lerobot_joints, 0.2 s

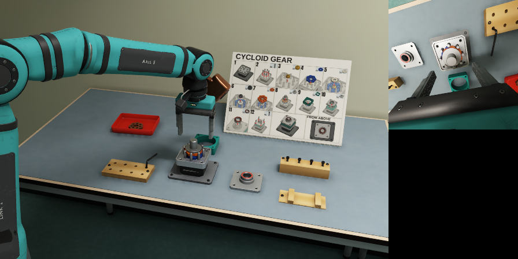R joints 38 5 103 0 72 -32, 563 -394 131, 0 0 -100, 11 99 0, 87. Camera -499 -557 749, 86 14 -49, 15 -99 -1
{"j1.pos": 38.1, "j2.pos": 5.5, "j3.pos": 102.8, "j4.pos": 0.0, "j5.pos": 71.7, "j6.pos": -31.7, "grip.pos": 79}

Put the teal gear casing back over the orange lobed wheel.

{"j1.pos": 35.8, "j2.pos": 9.9, "j3.pos": 97.5, "j4.pos": 0.1, "j5.pos": 72.6, "j6.pos": -29.5, "grip.pos": 90}
